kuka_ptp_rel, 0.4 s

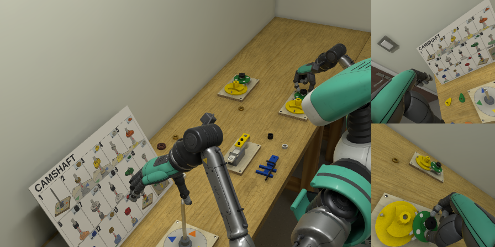R joints 2 52 45 111 57 -89 3, 441 -537 60, 1 -1 -100, 98 -21 1, 18, tips 13 24 125, 17 70 125, 6 44 70, -10 40 63, -21 40 57. L joints 127 91 -63 112 87 -105 32, 408 433 303, 0 0 -100, -97 -26 0, 96, tips 15 12 123, 21 -106 124, 4 -106 125, -13 -107 122, -28 -104 102. Torso joints 151. Base. Camera -103 1050 1059, 47 -67 -57, -83 -55 -4

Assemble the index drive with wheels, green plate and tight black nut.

R: GRIP(2.4)
R: SET_thumb({thumb_x -8.4, thumb_y 10.9, thumb_z -0.7})
R: SET_index({index_x 8.5, index_y -9.9, index_z -0.8})
